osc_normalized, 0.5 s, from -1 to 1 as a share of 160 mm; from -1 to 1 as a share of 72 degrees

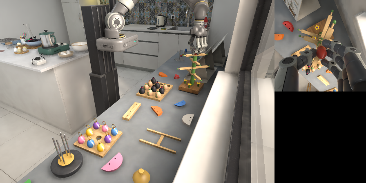R 587 213 1105, 0 0 -100, 83 -56 0, 22, tips 0 -21 175, 30 13 176, 0 25 179, -30 14 175. Base. Camera 840 -1044 1451, -45 76 -48, 87 49 -3

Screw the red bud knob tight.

[0.004, 0.002, 0.001, 0.003, -0.001, -0.193, 0.90, 0.000, 0.000, 0.000, 0.000, 0.000, 0.000, 0.000, 0.000, 0.000, 0.000, 0.000, 0.000, 0.000, 0.000, 0.000]
